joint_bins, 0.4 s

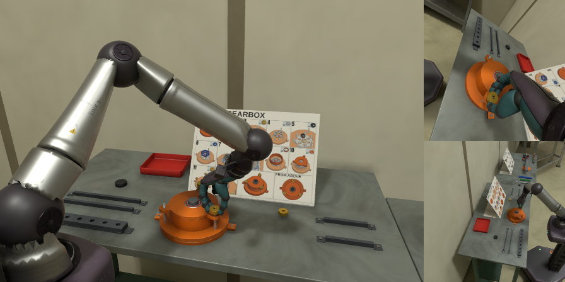R joints 7 53 -53 94 -112 -89 29, 438 -214 89, 0 -1 -100, 36 93 -1, 21, tips 14 28 124, 24 64 125, 6 65 125, -10 40 61, -21 40 56. Torso joints 717. Base. Camera -298 -445 586, 89 29 -36, 30 -95 -1

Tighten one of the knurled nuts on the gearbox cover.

87 105 106 193 205 213 217 17 128 129 128 128 128 128 128 128 128 128 128 126 127 129 126 128 128 128 128
